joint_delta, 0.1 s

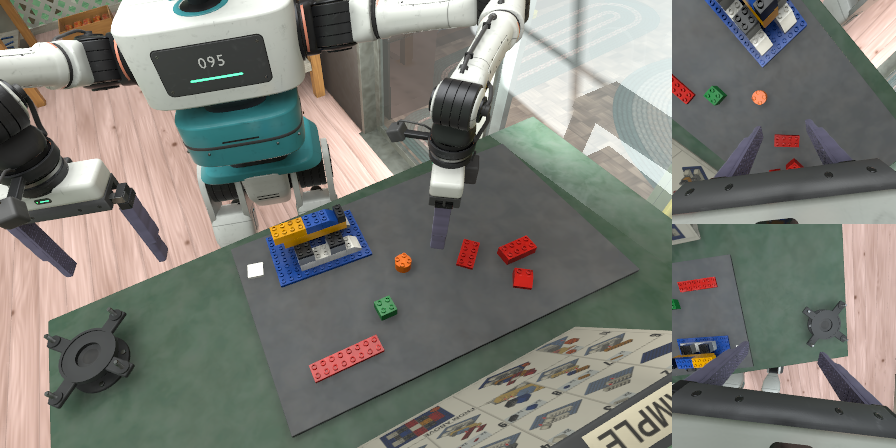R joints 121 29 -103 82 -64 97 -129, 495 -155 237, 0 0 -100, 0 -100 0, 128. L joints 114 70 -112 107 99 -89 -74, 421 364 96, -1 -1 -100, -94 34 0, 79. Torso joints 348. Base. Camera 895 177 718, -64 0 -77, 13 99 -10

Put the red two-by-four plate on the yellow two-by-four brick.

R500501500500500501500500 L457516488429469539329500 B500500500
